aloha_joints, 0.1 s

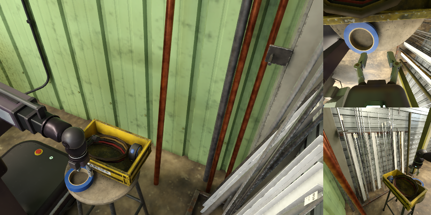R joints 95 34 37 0 -90 -94, 5 -550 729, 0 -1 -100, 0 -100 1, 46. Torso joints 425. Camera -399 -1054 1611, 66 31 -68, 43 -90 1
[1.653, 0.034, 0.037, 0.003, -1.564, -1.649, 0.65, 0.425]

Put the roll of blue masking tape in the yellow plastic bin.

[1.654, 0.034, 0.037, 0.003, -1.564, -1.649, 0.65, 0.396]
